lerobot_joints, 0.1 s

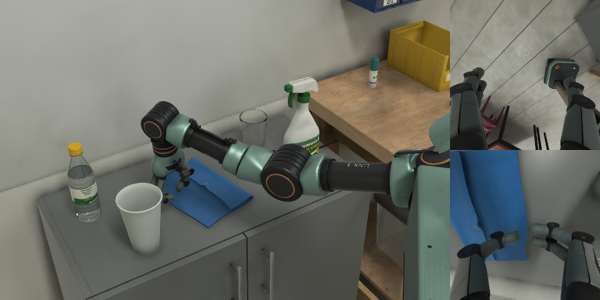R joints 67 13 37 -1 -105 -69, 676 -394 45, -1 -10 -99, 55 83 -9, 16, tips 0 -18 129, 12 16 131, -12 16 131. L joints 1 126 77 -55 98 -100, 401 579 329, 0 0 -100, 0 -100 0, 126, tips 0 75 145, 12 -74 147, -12 -74 147. Torso joints 568. Camera 222 686 979, 23 -79 -57, -97 -26 -3
{"right_j1.pos": 67.5, "right_j2.pos": 13.1, "right_j3.pos": 37.3, "right_j4.pos": -0.9, "right_j5.pos": -104.6, "right_j6.pos": -69.0, "right_grip.pos": 13, "right_thumb_x.pos": 0.0, "right_thumb_y.pos": -17.5, "right_thumb_z.pos": 129.4, "right_index_x.pos": 11.5, "right_index_y.pos": 16.1, "right_index_z.pos": 130.9, "right_middle_x.pos": -11.5, "right_middle_y.pos": 16.0, "right_middle_z.pos": 130.6, "left_j1.pos": 0.8, "left_j2.pos": 125.6, "left_j3.pos": 77.5, "left_j4.pos": -55.2, "left_j5.pos": 98.0, "left_j6.pos": -100.2, "left_grip.pos": 100, "left_thumb_x.pos": 0.0, "left_thumb_y.pos": 75.2, "left_thumb_z.pos": 145.4, "left_index_x.pos": 11.5, "left_index_y.pos": -74.1, "left_index_z.pos": 146.5, "left_middle_x.pos": -11.5, "left_middle_y.pos": -74.1, "left_middle_z.pos": 146.5, "t1.pos": 568.0}

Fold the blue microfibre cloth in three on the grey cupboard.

{"right_j1.pos": 67.8, "right_j2.pos": 13.1, "right_j3.pos": 36.6, "right_j4.pos": -0.8, "right_j5.pos": -104.2, "right_j6.pos": -68.9, "right_grip.pos": 13, "right_thumb_x.pos": 0.0, "right_thumb_y.pos": -17.5, "right_thumb_z.pos": 129.4, "right_index_x.pos": 11.5, "right_index_y.pos": 16.2, "right_index_z.pos": 130.8, "right_middle_x.pos": -11.5, "right_middle_y.pos": 16.2, "right_middle_z.pos": 130.8, "left_j1.pos": 0.8, "left_j2.pos": 125.6, "left_j3.pos": 77.4, "left_j4.pos": -55.2, "left_j5.pos": 98.0, "left_j6.pos": -100.3, "left_grip.pos": 100, "left_thumb_x.pos": 0.0, "left_thumb_y.pos": 75.2, "left_thumb_z.pos": 145.4, "left_index_x.pos": 11.5, "left_index_y.pos": -74.1, "left_index_z.pos": 146.5, "left_middle_x.pos": -11.5, "left_middle_y.pos": -74.1, "left_middle_z.pos": 146.5, "t1.pos": 568.0}
